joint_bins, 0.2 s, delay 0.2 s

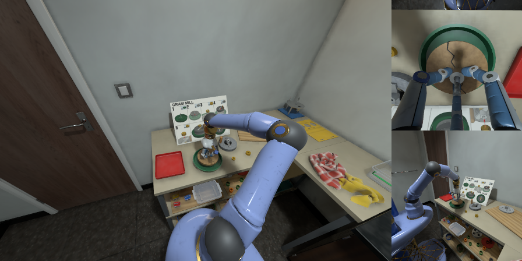R joints -102 -46 -107 109 -50 65 -35, 448 -188 65, 0 0 -100, 64 77 0, 21, tips 0 -18 146, 16 10 146, -16 9 145. Torso joints 488. Base. Camera 17 113 682, 69 -35 -64, -45 -89 0

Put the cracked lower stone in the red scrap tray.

130 130 131 126 131 132 126 11 128 128 128 128 128 128 128 128 128 128 128 128 128
